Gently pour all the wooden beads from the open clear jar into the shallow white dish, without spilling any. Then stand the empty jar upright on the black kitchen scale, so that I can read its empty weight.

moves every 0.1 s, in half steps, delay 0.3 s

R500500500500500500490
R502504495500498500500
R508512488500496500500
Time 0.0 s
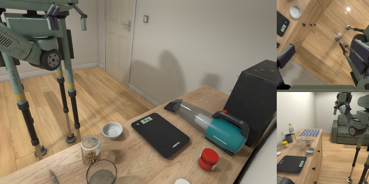C530 R435527410509599486403512519120e373510362

R516528474497494501500
R524542460496490500500
R531556446493484501500
R537564436489482500500
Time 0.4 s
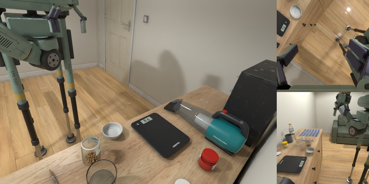C530 R436529408509599487402512517110e373511361

R542570431486480498500e492538479
R542570431483480499500e486534483
R541572428480482500500e477522492
R541572428478482499500e478518495
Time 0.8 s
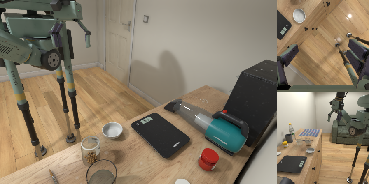C530 R443541397510598482401511506110e375519355

R541570428475482498500e484520493
R541570428473480497500
R543570427473482497500
R543572427470482498500
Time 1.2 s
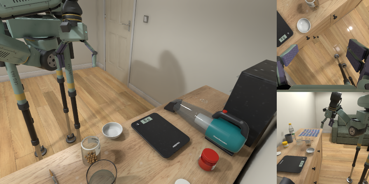C530 R451556382513595471401511491110e371524353

R541570428466484498500
R541570428463484499500
R538564434466484498500e511522490
R534556443470486500500e516532483
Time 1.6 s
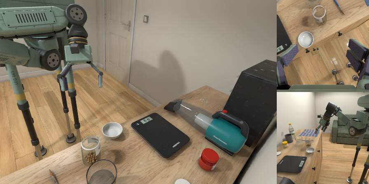C530 R460570367518588455403508477110e371530350

R527542455476490500500e515528485
R517526471483494499500
R509512484490498498500
hold
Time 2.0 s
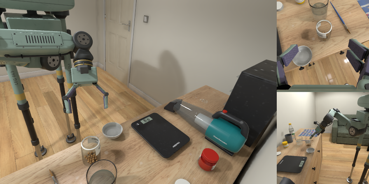C530 R467583354523576439406501466110e374535347

hold
R500500500
hold
R501506498498500499500
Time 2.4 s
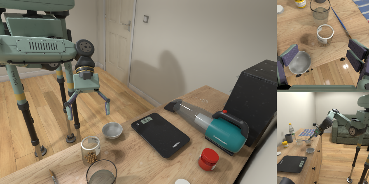C530 R469586352525572435406500465110e375537346

R502512495495500498500
R504526486488502497500
R505542478483506495500
R508554468477508492500
R511560461472508490500
